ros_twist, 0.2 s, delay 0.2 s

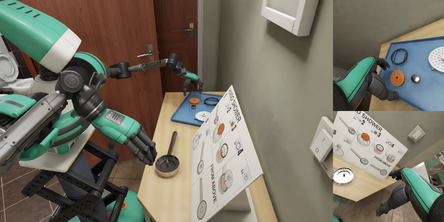R 388 -234 242, 0 1 -100, 100 -10 0, 96, tips 15 -12 123, 21 106 124, 4 106 125, -13 107 122, -28 104 102. L 529 437 71, -1 0 -100, -89 -45 1, 76, tips 15 -2 124, 23 -93 126, 7 -92 125, -10 -40 67, -21 -39 60. Base. Camera 558 -614 611, -15 83 -53, 99 13 -8

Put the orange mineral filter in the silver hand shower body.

right_twist: {linear: {x: -0.022, y: -0.143, z: -0.082}, angular: {x: 0.02, y: 0.01, z: -0.05}}
right_gripper: {position: 0.096}
right_thumb: {thumb_x: 0.000, thumb_y: 0.000, thumb_z: 0.000}
right_index: {index_x: 0.000, index_y: 0.000, index_z: 0.000}
right_middle: {middle_x: 0.000, middle_y: 0.000, middle_z: 0.000}
right_ring: {ring_x: 0.000, ring_y: 0.000, ring_z: 0.000}
right_little: {little_x: 0.000, little_y: 0.000, little_z: 0.000}
left_twist: {linear: {x: 0.001, y: 0.001, z: -0.029}, angular: {x: 0.00, y: 0.00, z: 0.00}}
left_gripper: {position: 0.076}
left_thumb: {thumb_x: 0.000, thumb_y: 0.000, thumb_z: 0.000}
left_index: {index_x: 0.000, index_y: 0.000, index_z: 0.000}
left_middle: {middle_x: 0.000, middle_y: 0.000, middle_z: 0.000}
left_ring: {ring_x: 0.000, ring_y: 0.000, ring_z: 0.000}
left_little: {little_x: 0.000, little_y: 0.000, little_z: 0.000}
cmd_vel: {linear: {x: 0.000, y: 0.000}, angular: {z: 0.00}}
